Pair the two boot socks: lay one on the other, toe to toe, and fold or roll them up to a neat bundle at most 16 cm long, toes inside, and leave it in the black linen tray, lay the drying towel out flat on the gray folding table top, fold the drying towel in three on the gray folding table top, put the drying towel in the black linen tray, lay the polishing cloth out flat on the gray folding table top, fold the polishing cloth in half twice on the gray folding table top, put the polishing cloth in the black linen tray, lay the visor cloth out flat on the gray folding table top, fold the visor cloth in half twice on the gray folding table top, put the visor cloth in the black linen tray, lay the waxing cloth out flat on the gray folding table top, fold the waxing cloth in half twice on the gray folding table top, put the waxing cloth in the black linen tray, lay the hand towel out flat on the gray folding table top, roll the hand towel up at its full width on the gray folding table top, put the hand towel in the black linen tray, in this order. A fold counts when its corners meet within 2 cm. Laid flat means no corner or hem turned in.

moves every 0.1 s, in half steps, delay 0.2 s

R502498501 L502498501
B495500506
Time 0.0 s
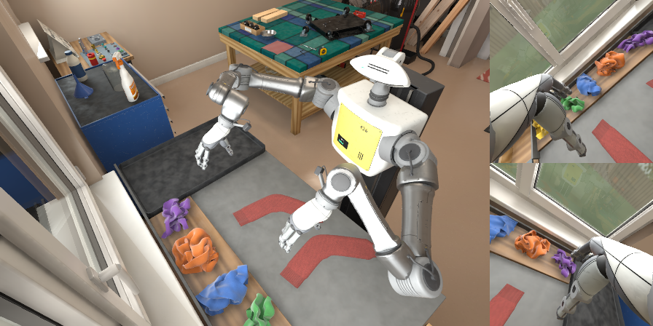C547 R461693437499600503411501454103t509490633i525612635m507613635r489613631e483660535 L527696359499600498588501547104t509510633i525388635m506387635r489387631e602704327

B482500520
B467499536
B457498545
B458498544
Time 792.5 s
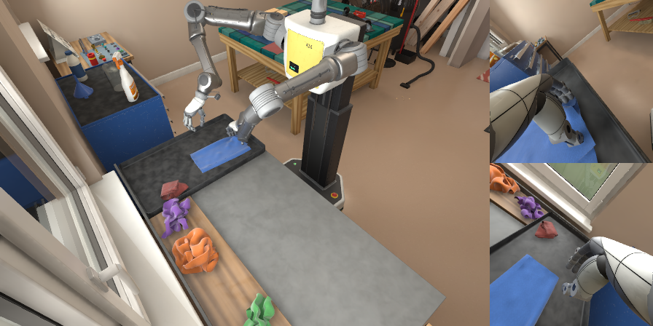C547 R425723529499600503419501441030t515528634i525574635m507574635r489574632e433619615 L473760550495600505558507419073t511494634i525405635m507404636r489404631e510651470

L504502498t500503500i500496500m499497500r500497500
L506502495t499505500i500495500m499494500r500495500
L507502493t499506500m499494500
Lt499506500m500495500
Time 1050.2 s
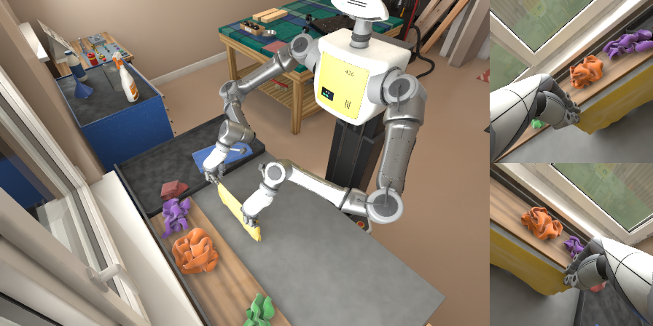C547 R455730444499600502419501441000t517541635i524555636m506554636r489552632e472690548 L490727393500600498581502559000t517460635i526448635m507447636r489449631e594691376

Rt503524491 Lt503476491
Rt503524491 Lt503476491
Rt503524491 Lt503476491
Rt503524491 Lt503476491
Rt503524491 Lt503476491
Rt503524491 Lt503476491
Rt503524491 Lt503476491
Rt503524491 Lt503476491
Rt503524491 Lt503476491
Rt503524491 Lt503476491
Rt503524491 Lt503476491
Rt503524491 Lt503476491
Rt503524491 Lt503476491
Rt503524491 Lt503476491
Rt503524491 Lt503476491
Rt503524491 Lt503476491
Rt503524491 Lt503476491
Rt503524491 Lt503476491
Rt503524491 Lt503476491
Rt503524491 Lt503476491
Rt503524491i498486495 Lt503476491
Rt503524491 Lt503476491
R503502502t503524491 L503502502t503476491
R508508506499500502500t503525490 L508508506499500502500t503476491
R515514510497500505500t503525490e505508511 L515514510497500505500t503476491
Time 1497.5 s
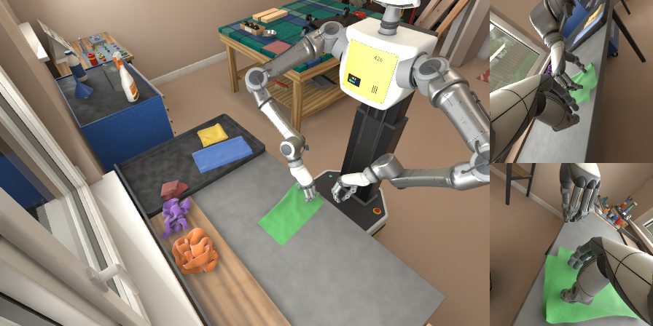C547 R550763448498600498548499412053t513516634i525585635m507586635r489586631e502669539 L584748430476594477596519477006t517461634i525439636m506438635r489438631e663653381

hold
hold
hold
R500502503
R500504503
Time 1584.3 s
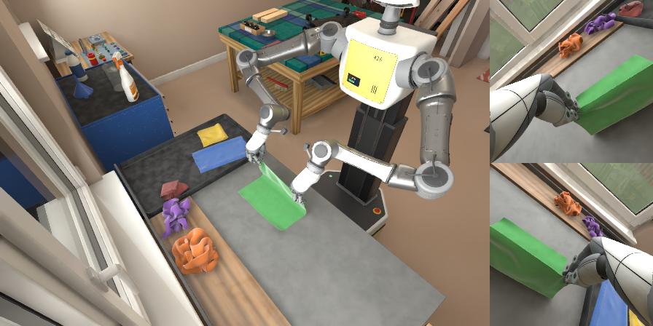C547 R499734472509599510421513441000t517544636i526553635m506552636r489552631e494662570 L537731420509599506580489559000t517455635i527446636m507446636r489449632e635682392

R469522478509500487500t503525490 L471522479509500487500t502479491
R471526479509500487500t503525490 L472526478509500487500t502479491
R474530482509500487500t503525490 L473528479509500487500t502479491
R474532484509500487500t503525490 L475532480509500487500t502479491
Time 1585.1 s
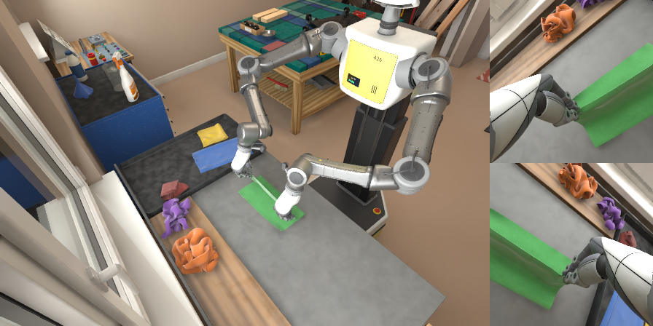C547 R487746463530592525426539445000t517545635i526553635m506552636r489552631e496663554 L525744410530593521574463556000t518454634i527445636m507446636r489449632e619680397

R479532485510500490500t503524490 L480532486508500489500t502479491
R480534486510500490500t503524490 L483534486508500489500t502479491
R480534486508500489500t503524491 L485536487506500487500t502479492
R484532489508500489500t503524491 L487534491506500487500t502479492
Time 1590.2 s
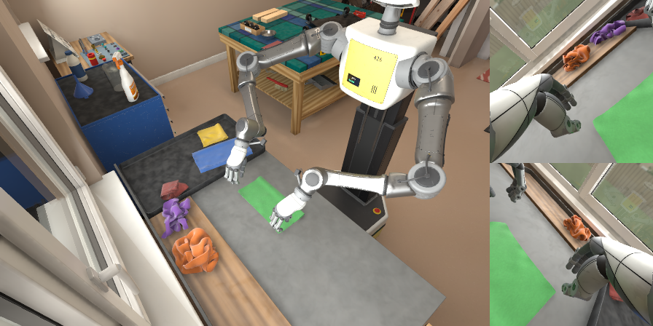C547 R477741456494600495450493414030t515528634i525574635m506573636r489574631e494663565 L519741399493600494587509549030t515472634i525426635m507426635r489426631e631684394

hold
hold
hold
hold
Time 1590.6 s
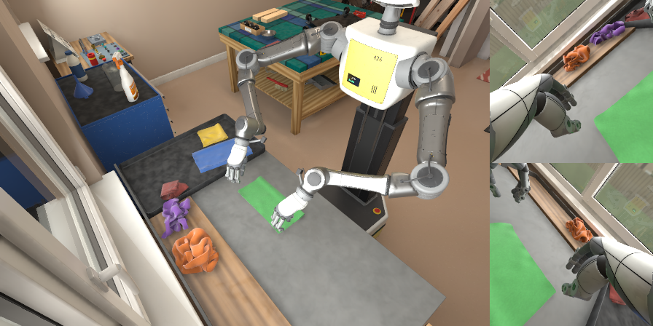C547 R477741457495600495453493412030t515528634i525574635m506573636r489574631e494661566 L520740399493600495587509548030t515472634i525426635m507426635r489426631e633683393

R502496501
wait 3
R510500500500494500500t499497500i500503500m500504500r500503500 L505496496500502500500
R520502497500486500500t499494500i500507500m500507500r500507500 L510494492
R526504494500476500500t498491500i500510500m500510500r500510500 L516490487500504503500
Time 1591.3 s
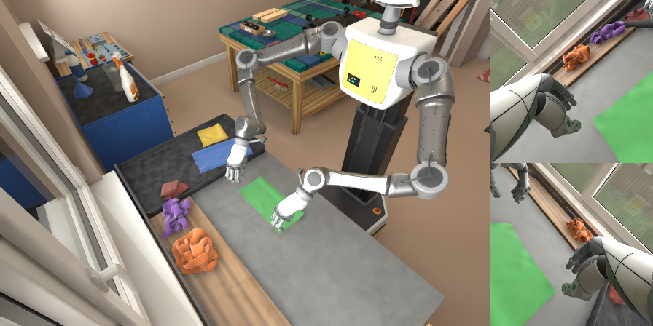C547 R477740457495600495453493412030t515528634i525574635m506573636r489574631e494660566 L520740399493600495587509548030t515472634i525426635m507426635r489426631e633683393

R532508493501470498500t498489500i500511500m500511500r500511500 L521488488500506503500
R535510493503468500500t498489500i500511500m500511500r500511500 L526488487
R534512490502468501500t498489500i500511500m500511500r500511500 L529488491500504500500
R533512491500468500500t498489500i500511500m500511500r500511500 L533488491500506500500e526480484
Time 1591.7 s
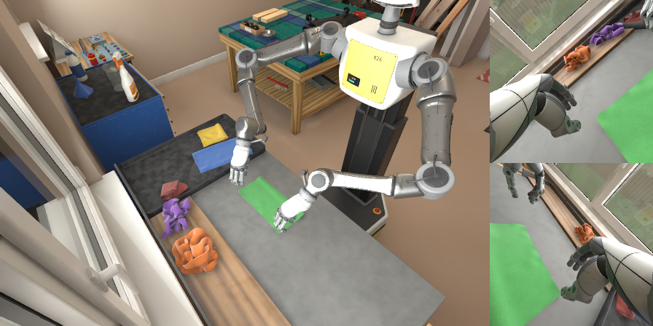C547 R482742456496600495467494406048t513519634i525584635m506584636r489584631e493658565 L523739396492600495588510546030t515472634i525426635m507426635r489426631e636682391

R533512491501468498500t498489500i500511500m500511500r500511500 L536488494500506500500
R530512492501466498500t498489500i500511500m500511500r500511500 L538490495500504500500
R529512491503466500500t499490500i500509500m500509500r500509500 L539492496500504500500
R529514491503468500500 L541494497500506500500
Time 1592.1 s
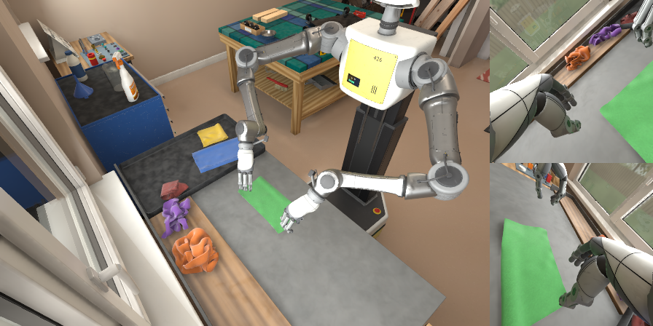C547 R489745454497600495490495401076t511505634i525598635m507598636r489598631e493654559 L529736394491600495590510542030t515472634i525426635m507426635r489426631e643678388

R529514491503468500500t500498499 L540494499500506500500
R527514492501468498500 L542494500500506500500
R525514493500470500500 L543496501499506502500
R523512492502472501500t500499500 L551496504500512503500
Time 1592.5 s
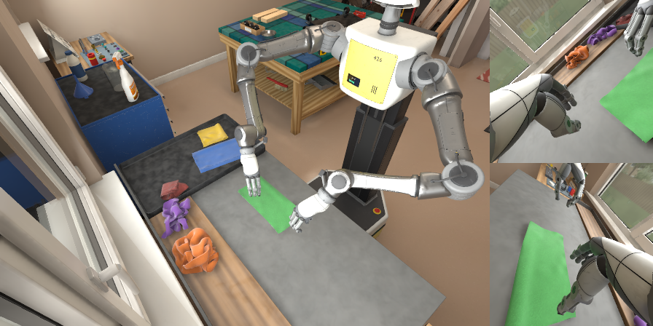C547 R495748451498600496515496401095t510496634i525607635m507606636r489607631e494643546 L537735393491599495592510539030t515472634i525426635m507426635r489426631e652676387

R524512490503474500500 L564498510499520504500
R526512487503476500500e532500434 L576498517498524506500
R530516489502476501500 L583500521500526507500
R526518491502476501500e519526462 L580498525501526506500
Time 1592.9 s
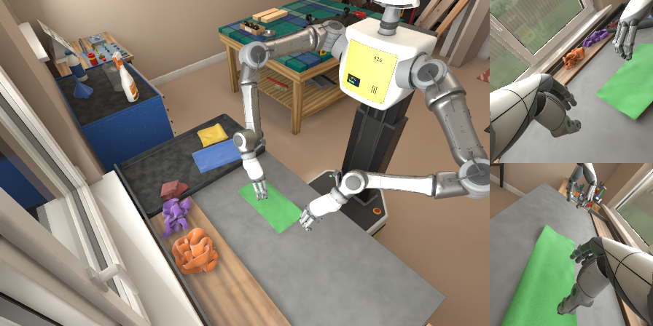C547 R499751449499600496536496407095t510495634i525607635m507607636r489607631e501634528 L548735394488599495594513530030t515472634i525426635m507426635r489426631e664673385

R519522494502476501500e519534467 L573498525499524504500
R512526496502478501500e516540474 L553498518499522504500
R508530499500480500500e510550485 L534498511501520506500
R504534501500488500500 L515500506500514503500
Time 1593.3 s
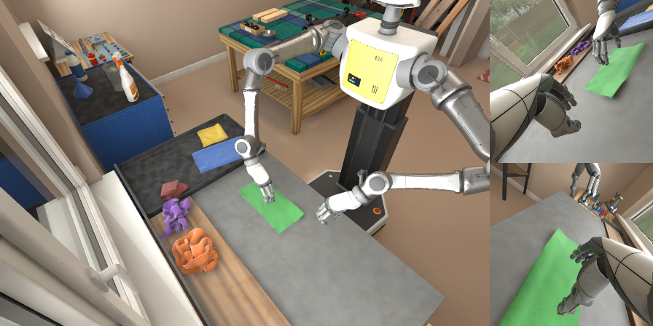C547 R504755446499600497552498414095t510495634i525607635m507607636r489607631e505638520 L565735399483598497598517513030t515472634i525426635m507426635r489426631e681667386

R502534504e503550502 L507500505
R500518503
hold
hold
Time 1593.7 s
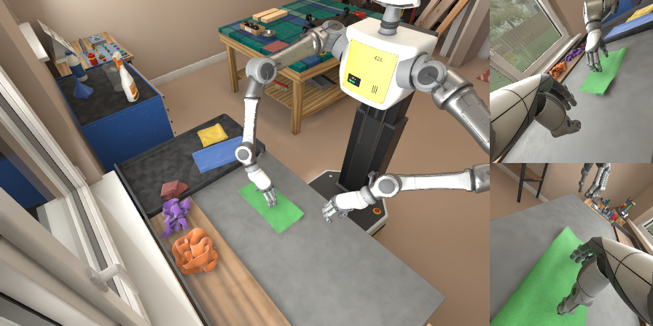C547 R505762446499600498560499420095t510495634i525607635m507607636r489607631e507647519 L569735400480598498598520503030t515472634i525426635m507426635r489426631e685663387

hold
hold
hold
R499498504
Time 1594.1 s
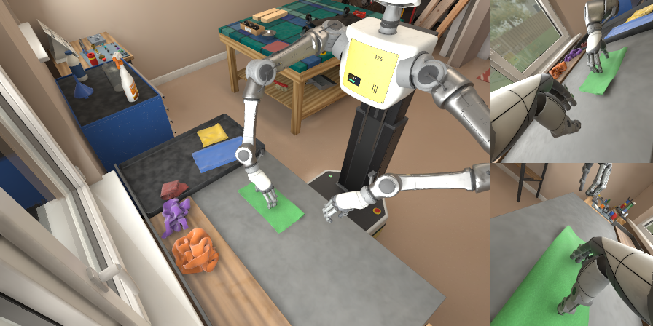C547 R505763446499600498560499420095t510495634i525607635m507607636r489607631e506648519 L569735400480598499598520503030t515472634i525426635m507426635r489426631e685663387

R499498504 L498498503
R499498504
hold
hold
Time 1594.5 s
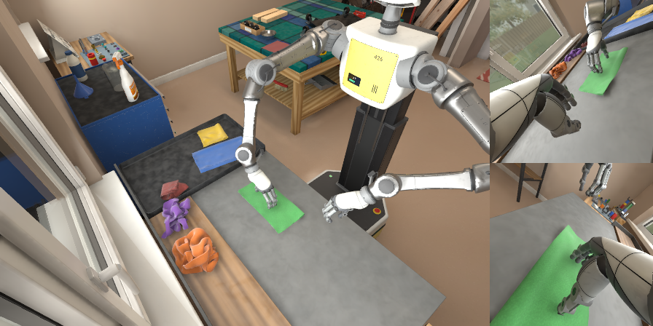C547 R505763446499600498559499420095t510495634i525607635m507607636r489607631e506648520 L569735400481598498598520503030t515472634i525426635m507426635r489426631e685663387

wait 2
R500502503
R500504503
R502504504
R500502503
R500502503
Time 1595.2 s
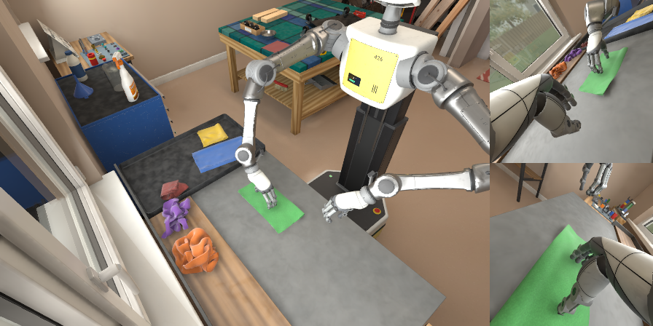C547 R504764446499600498559499420095t510495634i525607635m507607636r489607631e506649520 L569735400481598498598519503030t515472634i525426635m507426635r489426631e685663387

R500502503
R503504502
hold
R502504504
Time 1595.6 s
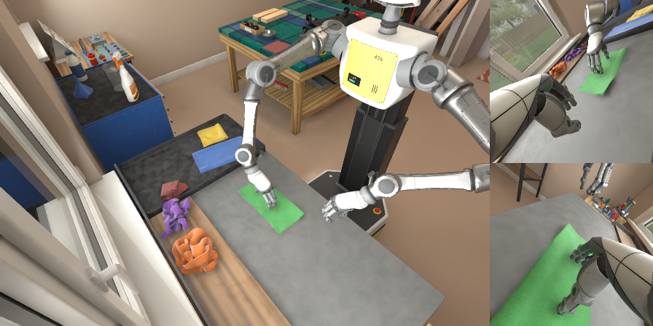C547 R504765446499600498559499420095t510495634i525607635m507607636r489607631e506649520 L569735400481598498598519503030t515472634i525426635m507426635r489426631e685663387

Rt500501500m500501500
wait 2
R502504504501504498500t500502500m500501500
R505504506501514498500
R510504507500520500500
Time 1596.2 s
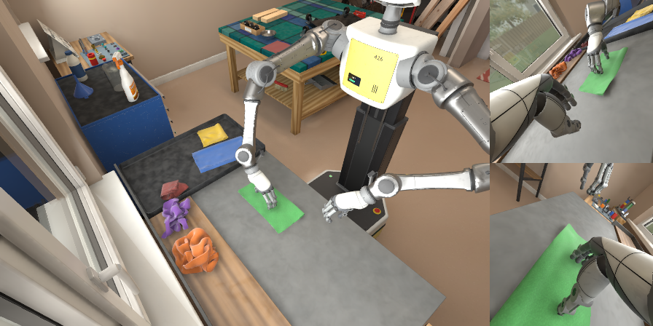C547 R504765446499600497559499419096t509495633i525607635m507606635r489607631e506650520 L569735400481598498598519503030t515472634i525426635m507426635r489426631e685663387

R510502510500524500500
R510502510500524500500t500502501
R510504510500524500500
R510504510500524500500
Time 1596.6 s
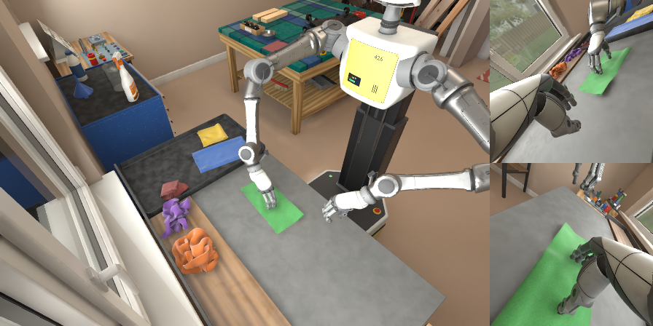C547 R506765447499600498547499412095t510496633i525607635m507608635r489607631e504649524 L569735400481598499598520503030t515472634i525426635m507426635r489426631e685663387

R511504508500524500500
R512504511498524499500
R512504511498524499500t500501500m499498501
R512504511500524500500
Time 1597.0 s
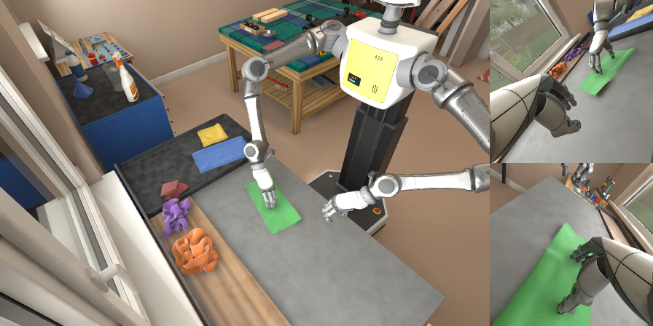C547 R508765447498600498532499405095t510496634i525607635m507608635r489607631e500652532 L569735400480598499598520503030t515472634i525426635m507426635r489426631e685663387

R513504509500524500500
R513504509498524499500
R513504509498524499500m500497500
R513504509500524500500m500497500
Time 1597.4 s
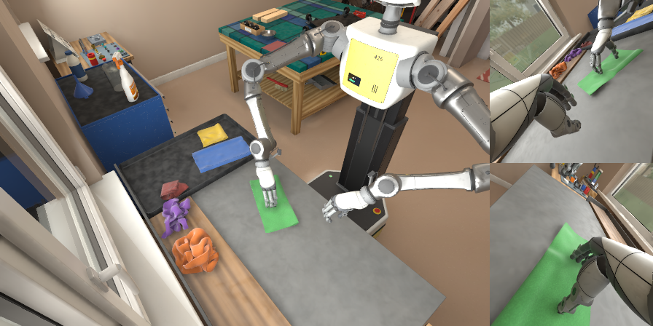C547 R511765449498600499515499401095t510496634i525607635m506608635r489607631e498661543 L569735400481598499598520503030t515472634i525426635m507426635r489426631e685663387

R516506509500524500500
R516504509500524500500m501497500
R515504510500524500500t500500501
R513504509498524499500t500499500
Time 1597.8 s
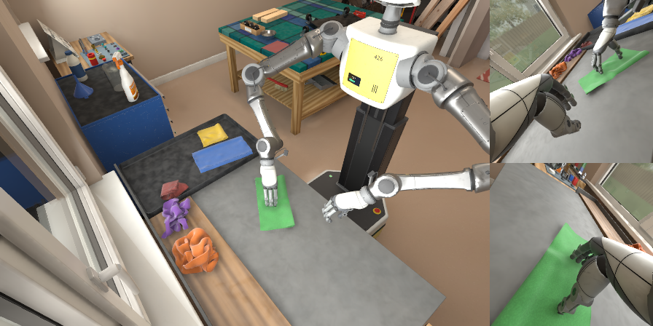C547 R513765450497600499498499400095t510496634i525607635m506607635r489607631e499670551 L569735400481598499598520503030t515472634i525426635m507426635r489426631e685663387

R516504509498524499500t500500499
R516506509500524500500t500501500m500500501
R516504509500524500500t500501500
R516504509500524500500t500501500
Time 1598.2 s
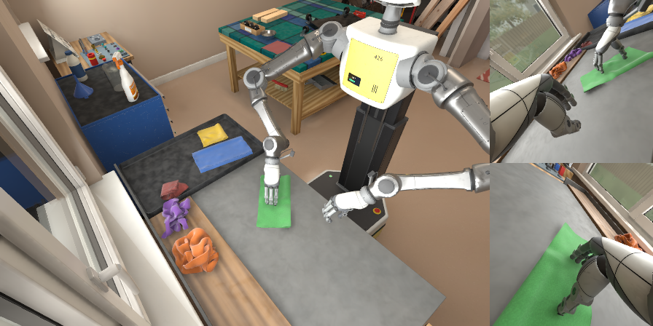C547 R516765451498600499481499402095t510495634i525607635m507606635r489607631e501678555 L569735400481598498598519503030t515472634i525426635m507426635r489426631e685663387

R517506507500522500500
R514506508500518500500
hold
hold
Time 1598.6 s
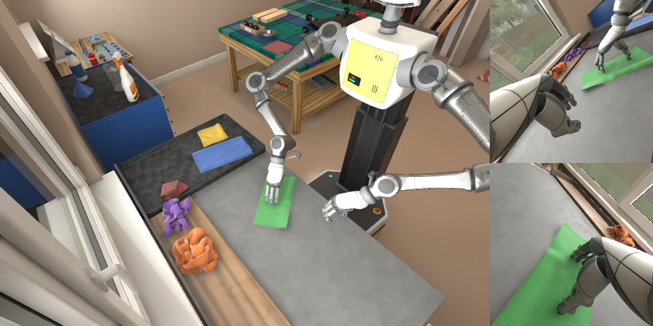C547 R519765451497600499466498406095t510496633i525607635m507608636r489607631e504685557 L569735400481598498598520503030t515472634i525426635m507426635r489426631e685663387

Rm499497500
hold
R504504505501506498500
R510504507501516498500m500497500
R516504509500522500500
R519504508500524500500t500500501
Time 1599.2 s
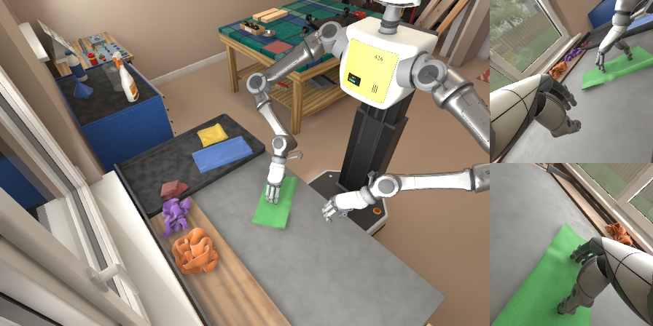C547 R520765452497600500462499407095t510496633i525607635m506607635r489607631e505686557 L569735400481598498598519503030t515472634i525426635m507426635r489426631e684663387

R517504507500524500500
R517504507500524500500
R517504507500524500500
R517504507500524500500m500500501
